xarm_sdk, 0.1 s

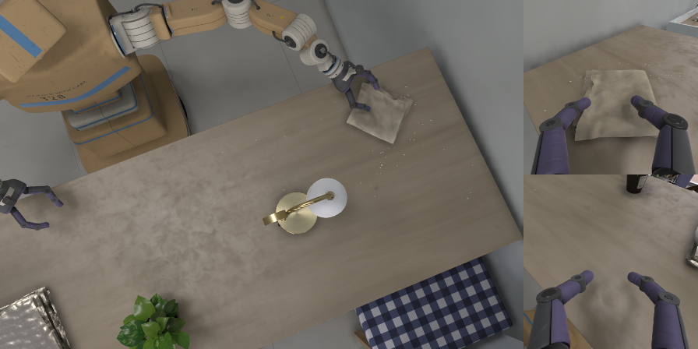R 486 -141 837, 56 44 -70, 62 -79 0, 50, tips 0 -33 146, 0 33 146. L 491 851 801, 63 60 -49, 71 -71 4, 59, tips 0 38 146, 0 -38 147. Camera 772 382 1937, -16 6 -99, 37 93 0
right.set_servo_cartesian([486.4, -141.4, 836.6, -179.9, -45.8, 38.0])
right.set_gripper_position(335)
right.move_thumb(0.0, -33.4, 145.6)
right.move_index(0.0, 33.0, 146.3)
left.set_servo_cartesian([491.1, 851.3, 801.4, 175.3, -60.5, 49.0])
left.set_gripper_position(398)
left.move_thumb(0.0, 38.1, 145.9)
left.move_index(0.0, -37.6, 146.8)

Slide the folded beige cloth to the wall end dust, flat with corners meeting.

right.set_servo_cartesian([486.3, -141.2, 836.6, -179.9, -45.8, 38.0])
right.set_gripper_position(338)
right.move_thumb(0.0, -33.6, 145.6)
right.move_index(0.0, 32.7, 146.1)
left.set_servo_cartesian([494.3, 846.2, 785.0, 180.3, -59.9, 42.6])
left.move_thumb(0.0, 38.2, 145.9)
left.move_index(0.0, -37.7, 146.8)
